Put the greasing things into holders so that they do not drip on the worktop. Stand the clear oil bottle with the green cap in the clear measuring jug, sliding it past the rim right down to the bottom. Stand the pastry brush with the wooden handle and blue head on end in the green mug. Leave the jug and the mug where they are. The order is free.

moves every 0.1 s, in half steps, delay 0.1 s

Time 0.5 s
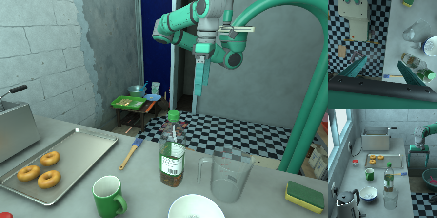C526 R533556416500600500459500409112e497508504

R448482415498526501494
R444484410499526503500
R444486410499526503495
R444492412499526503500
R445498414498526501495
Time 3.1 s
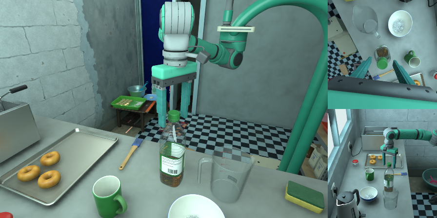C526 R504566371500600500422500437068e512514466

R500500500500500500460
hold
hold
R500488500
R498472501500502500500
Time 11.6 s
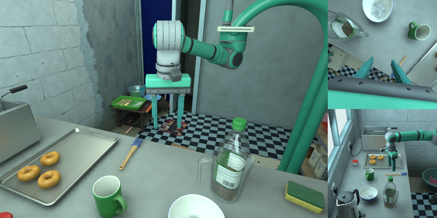C526 R497578380501600505400501497065e507516472

R436560534502516499500
R433564537503516501500
R431570538503516501500
R431570538503516501500
R433568533503516501497
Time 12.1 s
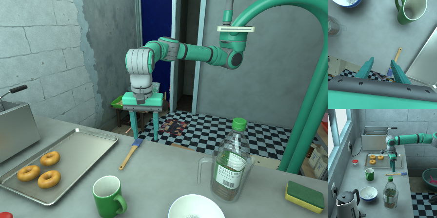C526 R479596390502600507401501513063e501526478

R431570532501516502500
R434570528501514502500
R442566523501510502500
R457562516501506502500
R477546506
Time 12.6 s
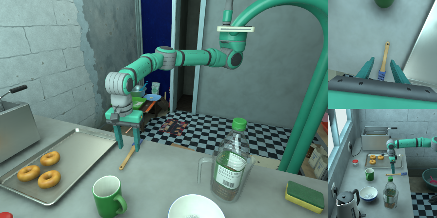C526 R461615397503600509403500525060e499537480

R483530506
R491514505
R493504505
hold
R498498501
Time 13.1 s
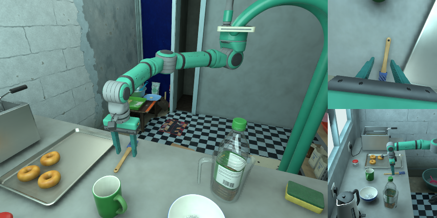C526 R458621398502600509403500525060e499542479

hold
R503500497
R498500494498500501500
R487498488492500501500
R470500475481498505500
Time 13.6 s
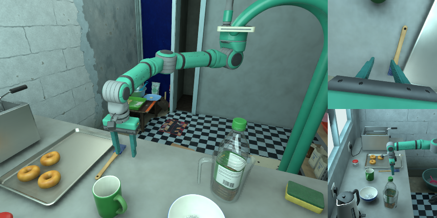C526 R457621397502600507403500525060e499542479

R451502460471498508500
R448506457467498508495
R452516462470498507500
R467520474479498506500
R487520488
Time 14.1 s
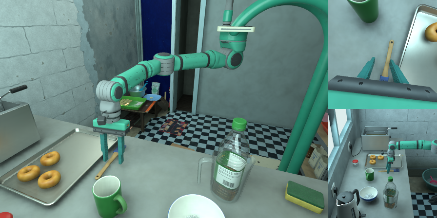C526 R446623388496598483403501523055e497545484

R496516499
hold
R500502500498500501503
hold
R500500500500500500460
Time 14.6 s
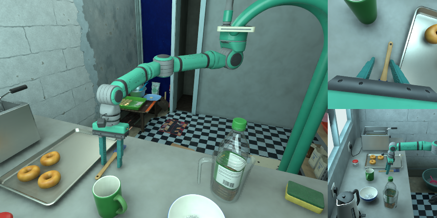C526 R445626387495598480403500523058e496548485

R500498500500500500460
R500500500500500500463
hold
hold
hold
hold
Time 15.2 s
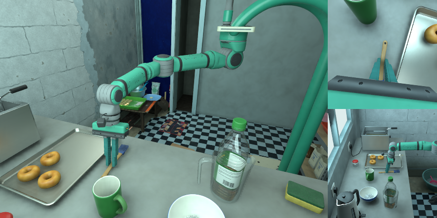C526 R445626387495598480403500523015e496548485

hold
R501488497498500501500
R501472496492500503500
R502444493484500504500
R503422490476500504500
R506406481469500507500
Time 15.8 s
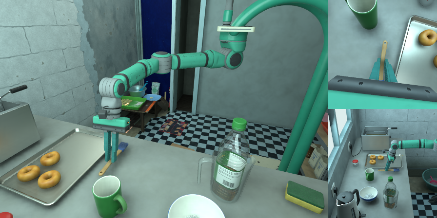C526 R445617385493596471403500523015e494545491

R505400468463500509500
R506396451457500509500
R505398438451500511500
R506406430447500513500
R509414424445500514500
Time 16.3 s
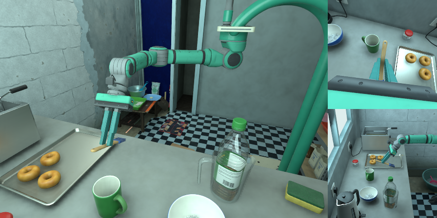C526 R447590373484577438403499524015e489540508

R507422421443500514500
R507430419443500514500
R508442412443500514500
R511450407443502514500
R515462407447502513500
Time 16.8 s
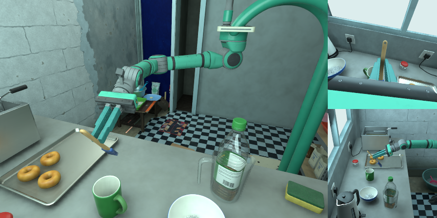C526 R449570351477534409403500524015e489552511

R519476417454500513500
R512490440463502509500
R503500463476502504500
R501504480488502502500
R502504493496500501500
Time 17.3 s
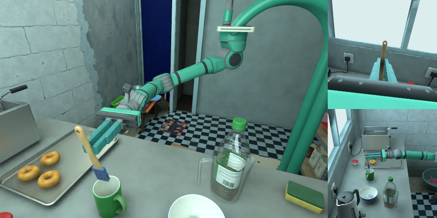C526 R452565335475501403403501525015e497575496

hold
R502502499
R503500497
hold
R503508497
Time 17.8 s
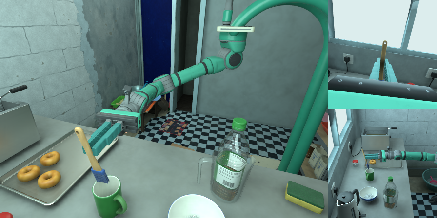C526 R452565334475500403403501525015e497577496

R501520502
R494538506
R493554505
R494568502
R496570499
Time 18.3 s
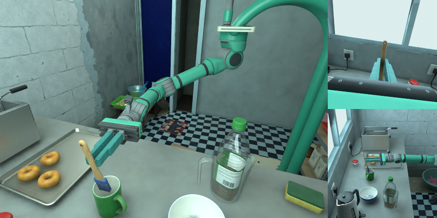C526 R453575334475500403403501525015e499581495

R499570498
R502562495
R505552496
R502536499
R498518501
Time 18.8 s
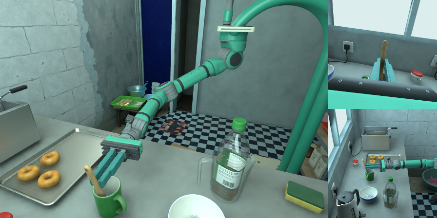C526 R453592333475500403403501525015e502587494

R498506501
hold
hold
R500502500500500500535
hold
hold
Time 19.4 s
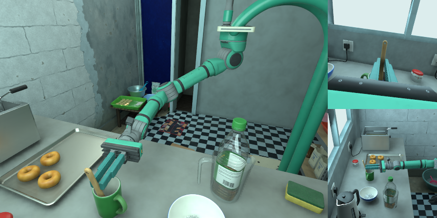C526 R452593334475500403403501525030e502588494

hold
R500498506
R504500516
R507500531
R512498551500500500505
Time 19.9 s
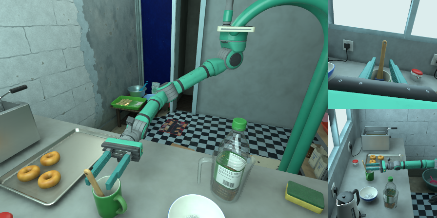C526 R453593335475500403403501525050e502589495

R515492571500500500529
R523484581e501538585
R522474579500500500536e500524583
R516470569e498512571
R513472553500498500519e498504552
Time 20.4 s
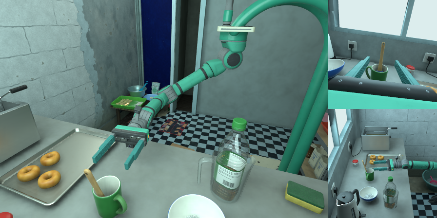C526 R457590354474501403403501526109e504600515

R509480535e497498537
R505490519
R503494508
hold
hold
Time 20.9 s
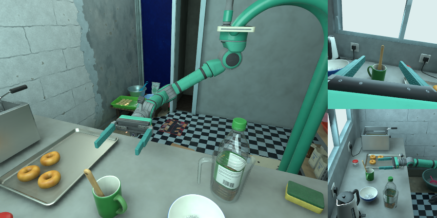C526 R459586363475501403403501525128e503601523

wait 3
R500500500
hold
hold
R500500500
hold
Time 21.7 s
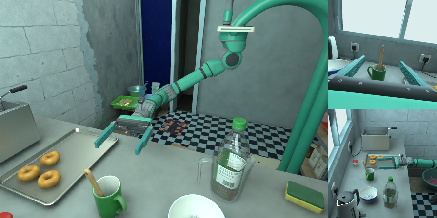C526 R459586362475501403403501525128e503601523

R500500500
hold
hold
hold
hold
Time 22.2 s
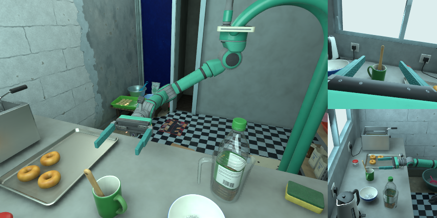C526 R459586362475501403403501525128e503601523

hold
hold
hold
hold
hold
R500500500
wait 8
R500498500
R502498499
done
